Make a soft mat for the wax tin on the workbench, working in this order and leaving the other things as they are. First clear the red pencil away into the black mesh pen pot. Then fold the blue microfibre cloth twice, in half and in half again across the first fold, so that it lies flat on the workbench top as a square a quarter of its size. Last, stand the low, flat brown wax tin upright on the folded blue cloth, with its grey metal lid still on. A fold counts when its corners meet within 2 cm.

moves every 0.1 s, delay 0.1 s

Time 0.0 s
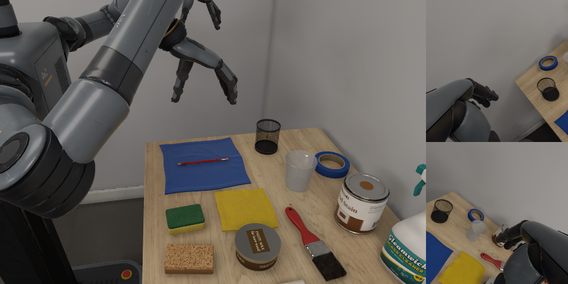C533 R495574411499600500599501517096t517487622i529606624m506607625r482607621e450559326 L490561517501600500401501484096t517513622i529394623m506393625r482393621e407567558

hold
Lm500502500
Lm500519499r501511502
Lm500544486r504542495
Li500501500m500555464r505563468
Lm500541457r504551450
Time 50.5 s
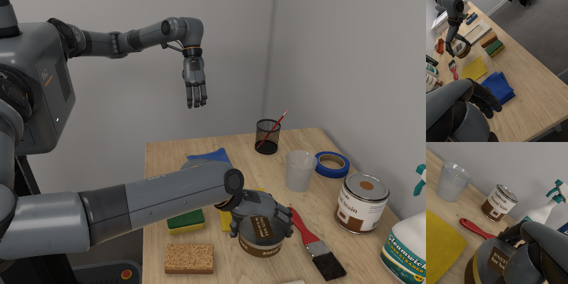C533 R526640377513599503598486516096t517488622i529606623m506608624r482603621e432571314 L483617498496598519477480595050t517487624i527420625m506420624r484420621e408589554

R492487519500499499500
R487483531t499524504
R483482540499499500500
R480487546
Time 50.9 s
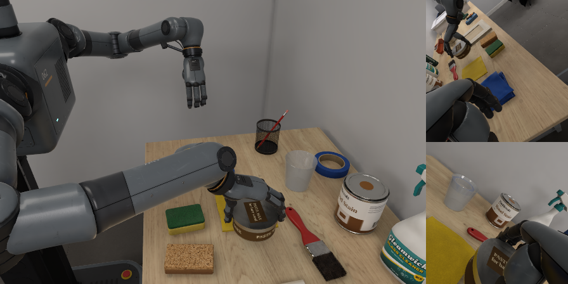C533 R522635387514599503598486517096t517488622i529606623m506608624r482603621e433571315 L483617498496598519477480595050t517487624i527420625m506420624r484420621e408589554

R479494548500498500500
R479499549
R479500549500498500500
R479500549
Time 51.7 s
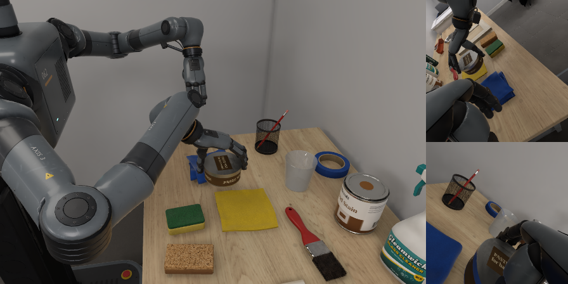C533 R504634429514599503597486522096t517488622i529606623m506608624r482603621e451589332 L483617498496598519477480595050t517487624i527420625m506420624r484420621e408589554

R480501546500499500500
R484507539500499500500
R488514530500498500500
R493520519
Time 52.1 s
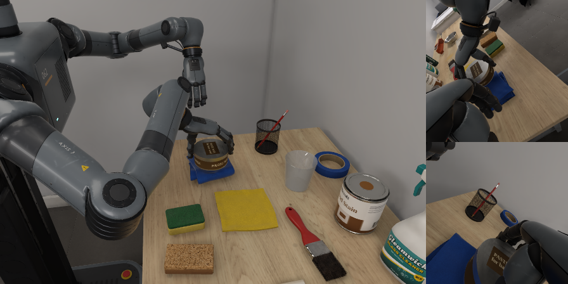C533 R497636448514599503596486523096t517488622i529606623m506608624r482603621e460596349 L483617498496598519477480595050t517487624i527420625m506420624r484420621e408589554

R496522511501500500500
R499517506501502500500e502503508
R500511505500503500500e505497508
R501506506500504500500e506496510
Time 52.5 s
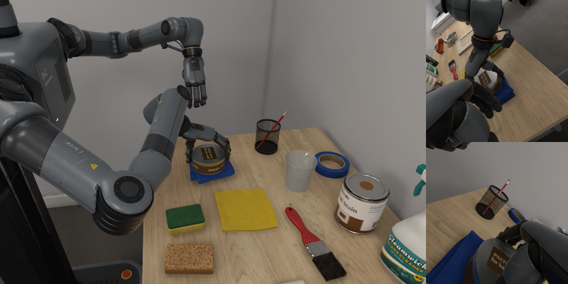C533 R495645453514599503597486522096t517488622i529606623m506608624r482603621e460600355 L483617498496598519477480595050t517487624i527420625m506420624r484420621e408589554

R502504506500506500500e506497512
R503503505500507500500e506498513
R503503505500507500500e506497512
R502502504500506500500e506496511
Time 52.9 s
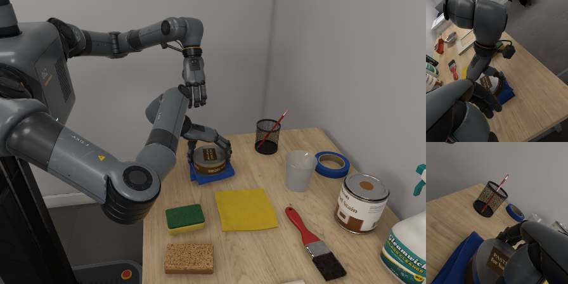C533 R497647455514599502598486513096t517488622i529606623m506607624r482603621e463598360 L483617498496598519477480595050t517487624i527420625m506420624r484420621e408589554

R502502503500504500500e505496509
R501502502500502500500e503497505
hold
R500501500
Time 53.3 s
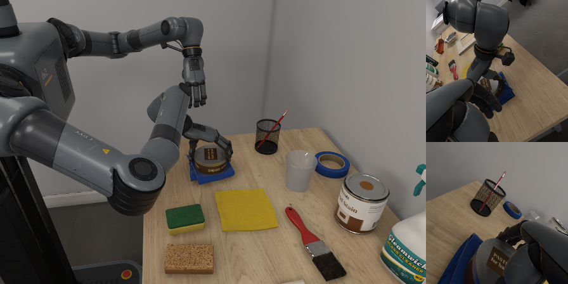C533 R497648456514599501599486508096t517488622i529606623m506608624r482603621e465597363 L483617498496598519477480595050t517487624i527420625m506420624r484420621e408589554

hold
Rt501521504i498482504r501492502
Lt500502500i500496501m500505499r500501500
Lt500510501i501488502m500517489r501513496
Lt500519499i502482500m500530472r502530480
Lt500522498i502483498m500530459r502538457
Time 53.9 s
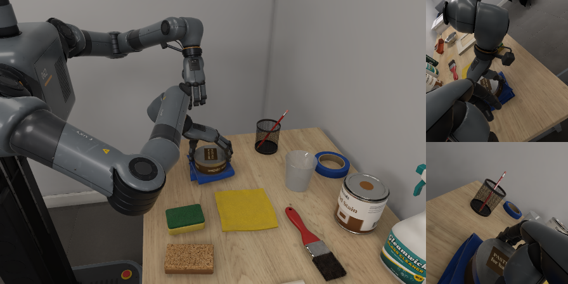C533 R497648456514599501599486508096t517488622i529606623m506608624r482603621e465597363 L483617498496598519477480595055t517493625i527411627m506432617r485428618e408589554

Lt500517497i501487497m500516466r501525454
Lt500509498m500506480r500510472
Lm500501492r500502490
Lm500501496r500500495
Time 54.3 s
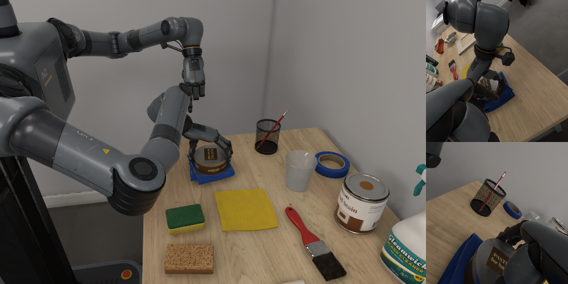C533 R497648456514599501599486508096t517488622i529606623m506608624r482603621e465597363 L483617498496598519477480595070t517513622i529395624m506456578r487461571e408589554

Lr500499496
hold
R500497500 Lt500489502i499509501
R500486500e507486501 Lt500484502i498515501
